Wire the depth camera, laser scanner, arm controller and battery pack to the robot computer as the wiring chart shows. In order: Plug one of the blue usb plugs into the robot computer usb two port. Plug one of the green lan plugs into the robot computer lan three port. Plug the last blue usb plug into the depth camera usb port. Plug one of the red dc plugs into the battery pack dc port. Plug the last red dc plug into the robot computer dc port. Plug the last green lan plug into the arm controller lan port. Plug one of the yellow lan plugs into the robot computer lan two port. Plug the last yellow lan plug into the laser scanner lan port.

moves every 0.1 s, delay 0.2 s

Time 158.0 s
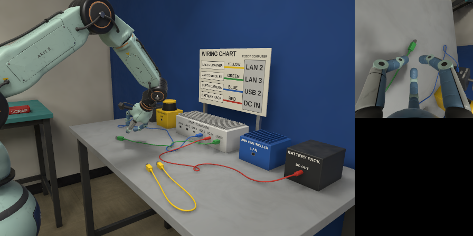C514 R450579525448572545530465589027t500479646i518511646m482511646e441475448

hold
hold
R496503503500499500500
R492506505
R487509508500498500500
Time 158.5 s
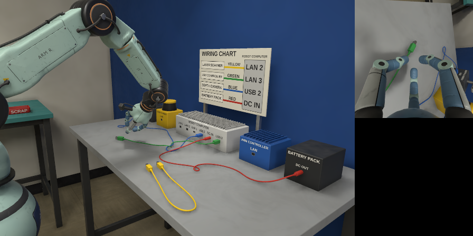C514 R450579525446571545529465589027t500479646i518511646m482511646e441476449

R483511509501496501500
R483513509501496501500
R485515508500496500500
R488514506500496500500
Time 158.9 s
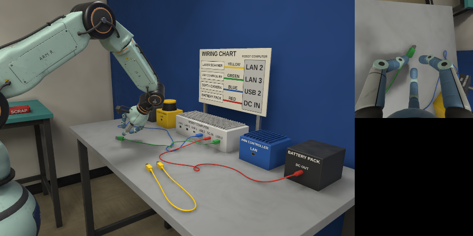C514 R444583528444571544525465590027t500479646i518511646m482511646e440478452

R492513504500497500500
R495509502500498500500
R497506501
hold
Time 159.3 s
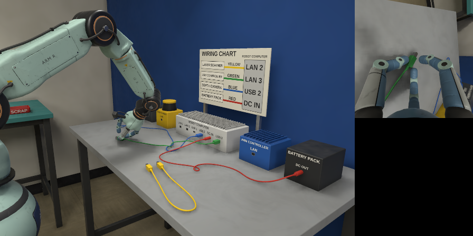C514 R439589531442571540520465591027t500479646i518511646m482511646e440483456

R500502500t500499501
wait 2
Rt500503501i496498500m504497500
hold
Rt500504500i496497500m504497500
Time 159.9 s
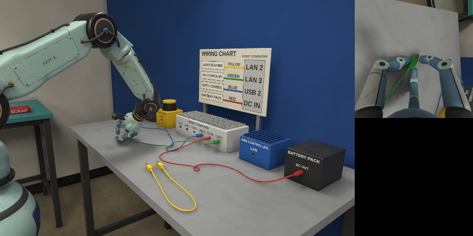C514 R438590531441570540520465591026t500480646i518511646m482511646e440484457

Rt500504500i496497500m504497500
Rt500499500i496497500m500500499
Ri495498500m499500500
Ri495498500
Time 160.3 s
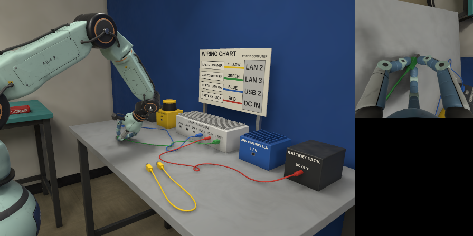C514 R438591531441571540520465591016t500485646i514508647m486509647e440484457

Ri495498500
Rt500501500i497498498m502498499
Rt500505498i493496495m507495496
R500501500500499500500m508495496
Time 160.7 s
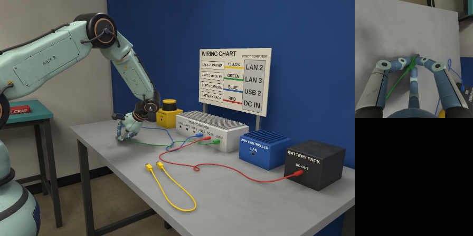C514 R438591531441570540520465591015t500483646i510506648m485509647e440484457

Ri493496496
Rt500505498i493496496
Ri492495496m507495497
Rt500506497i491494495m508495496
Rt500507497i490494494m509494495
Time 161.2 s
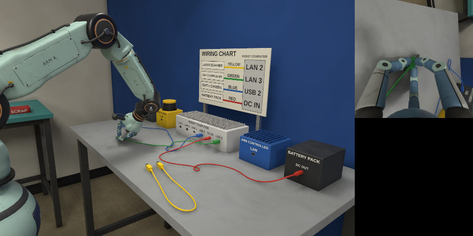C514 R438591531441570540519464591012t500485646i509505646m487508646e440484457

Rt500508496i489493493m510493494
R500499500
R500495500t500507497i491494495m508493495
R501488500i493496496
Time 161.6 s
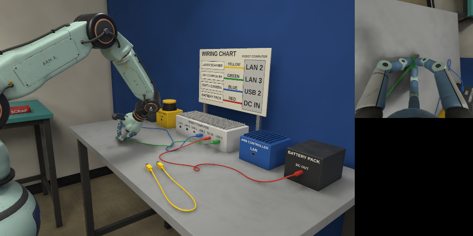C514 R438591531441570540519464591010t500486645i509505646m488508646e440484457

R501480501t500506498i499499500m506494497
R500475501t500504498i502501501m504494497
R499474500
R499479499i501501501
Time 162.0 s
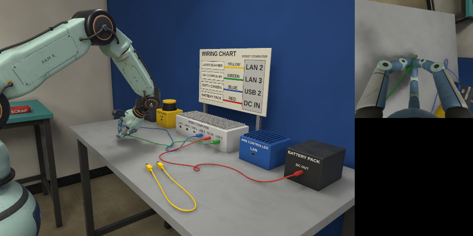C514 R438586531441570540519464592007t500486646i505502644m488508646e439481456

R499486500
R500491501
hold
Rt500505497m503493497
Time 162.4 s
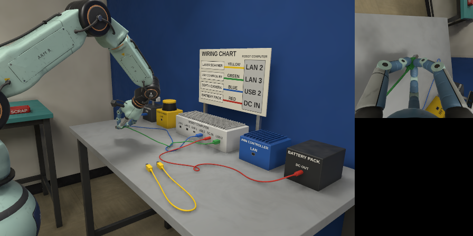C514 R438576531441570540519465592009t500485646i506503645m488508646e436476453

hold
hold
hold
R503497498499504502500i496498498m504495497
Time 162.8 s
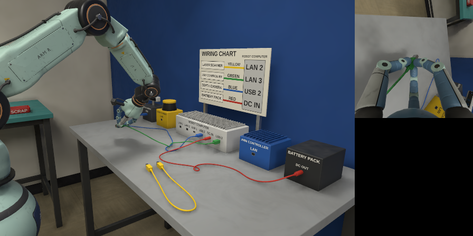C514 R438576531441570539519465592009t500485645i506504645m487507646e436475453

R507494495498508505500t500503499i499499499m502497499
R512491491496513508500
R517490487494517510500t500504499m504496498
R524490483493520512500t500506498i499499499m505495497
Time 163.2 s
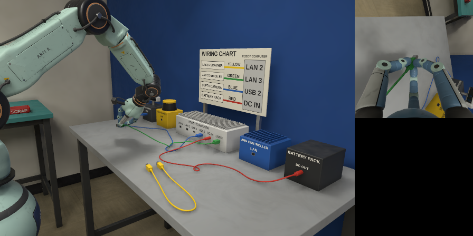C514 R439574530441569542526467591009t500485645i505503644m486507646e437474451

R530491478493522514500t500503499i500501500m503497498
R534493473493524515500m503496498
R536495469494525516500t500504498i499500500m504495498
R537496468495524516500t500503498m503496498
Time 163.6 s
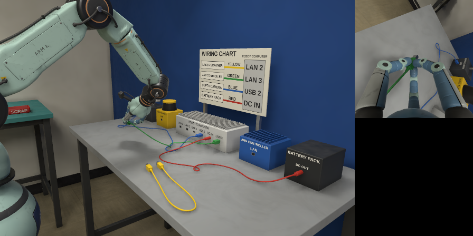C514 R450570523443563553556483581008t500485646i505503644m486508646e441471444

R539497467494524515500i500499500
R541498468495525515500i501500500
R542499468496525516500t500504499i499500500m504495498
R544502466497524516500t500505498i498499499m505495497
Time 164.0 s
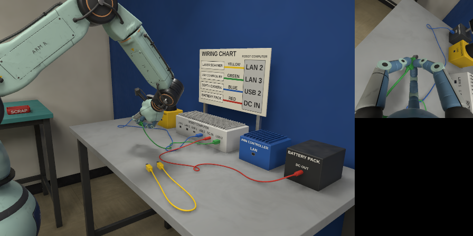C514 R467568510452556567584506555009t500485645i505503644m486508646e447469434

R546503465498525515500t500506498i496498498m506494497
R548504464499525515500t500506497m507494496
R549504464500524515500t500507496i496497497m508493495
R549506464501523515500
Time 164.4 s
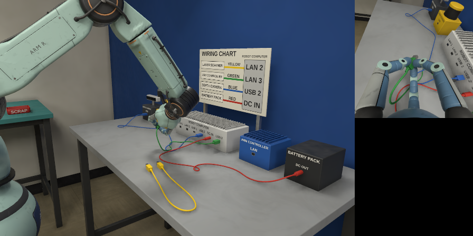C514 R487568495467550580593530519008t500485646i504503644m487507646e454471424

R548508464502523514500t500507497
R548509465504523514500
R547508468505522514500
R549509468506521514500
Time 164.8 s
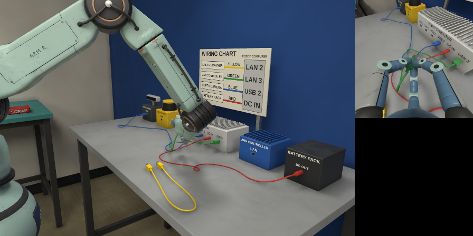C514 R509570480487543589585551488007t500486645i504502643m487507646e462476414

R551511468507521513500
R551513469509520514500
R550514471510520514500
R543514477511517513500
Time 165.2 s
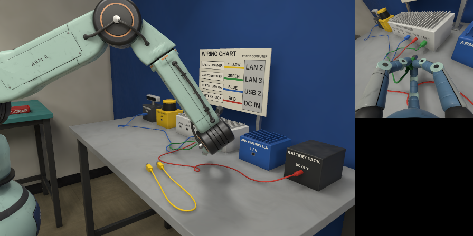C514 R531574466508535594565570469007t500485646i504502643m487507646e470486405

R535514483511514511500
R526512490509510509500i498498499
R517508495507507507500
R510505498505505504500t500506497i500499500m505493497
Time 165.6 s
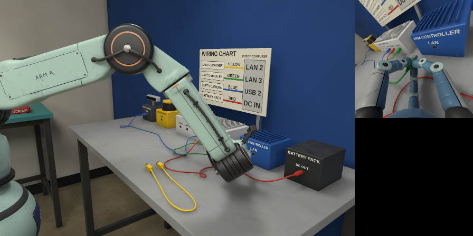C514 R551580455525523594540586468007t500486646i504502643m487507646e477501398

R506503500503503502500i501500500m504494497
Rt500505498i501501501
R500501500500501500500
R500500500
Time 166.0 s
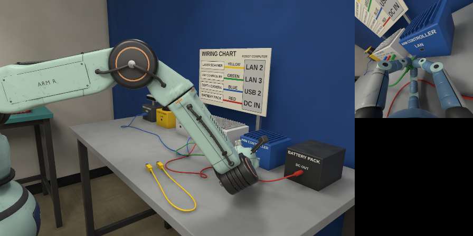C514 R557582453530518594531591473007t500486645i504502643m487507646e479507397

hold
hold
hold
hold
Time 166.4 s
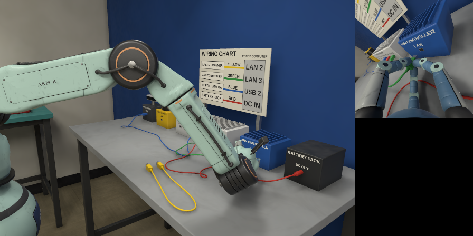C514 R557582453531518593531591472008t500485646i505503644m487508646e479507397

R503501501
R506502503500499500500
R508503505
R509503506500499500500i499499499m504494497
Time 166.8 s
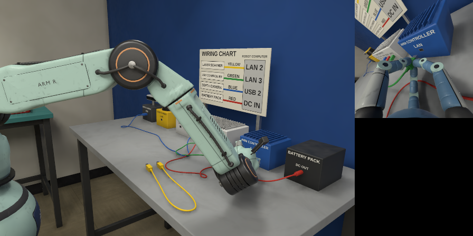C514 R557582453531518593531591472008t500486646i505503644m487508646e479507398

R508503505500498500500
R507502504
R506501503
R505500503
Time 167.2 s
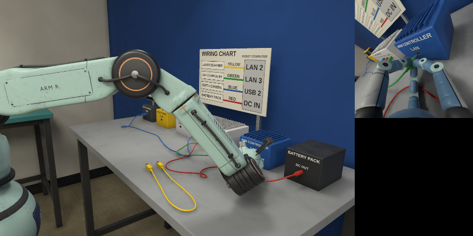C514 R561584456529518594531591473008t500486646i505503644m486507646e480512398

R504500503
R503501502
R502503502
R501504502t500504498m504496498
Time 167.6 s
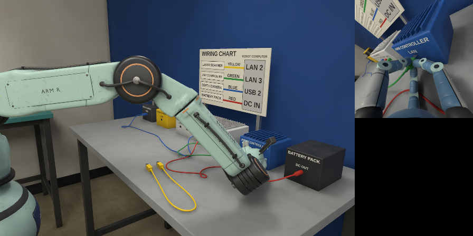C514 R563584457528518594532591473008t500486646i505503644m486507646e480515399

R502503503t500503499i501501501m503497499
R502502503t500504498i500501500m504496498
Ri498499499m507496497
Rt500502499i500500501m504498498
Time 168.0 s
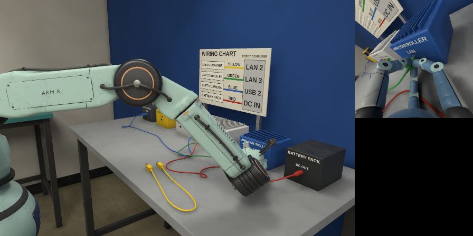C514 R564585458528518594532591473008t500486645i505502644m486508646e481517399

Ri499499500m505497498
R501501501t500504499i498499499m506496497
Ri497498498m507495496
Rt500507498i495497497m510494495
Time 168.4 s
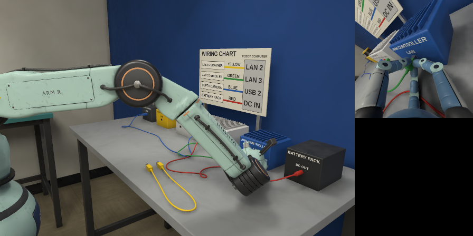C514 R564585458528518594531591473008t500485645i504503644m487508646e481517399

R502500502t500511495i490494493m515491491
R503501503t500512494i489494492m515490491
Rm515490491
R502501504
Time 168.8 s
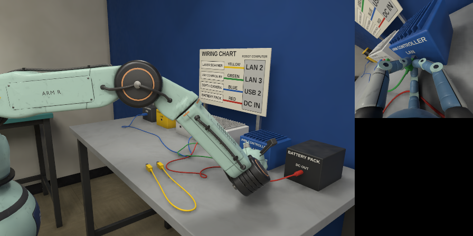C514 R564585458529518594531591473006t500486646i504502644m488508646e481517399

Ri490494493
R500502503
R500502503
hold
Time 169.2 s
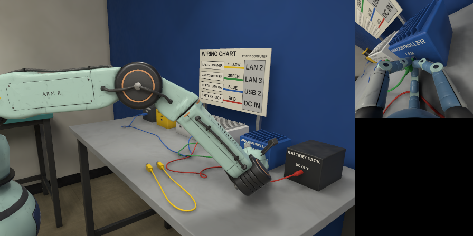C514 R565585459529518594531591473005t500486645i503502643m489509646e481518399

hold
R500500501t500510495i492495494m512491492
R499501502t500504498i500500499m505495496
R497501502500503500500t500497501i510506503m497499500
R495501502500507501500t500494501i514508504m494501501
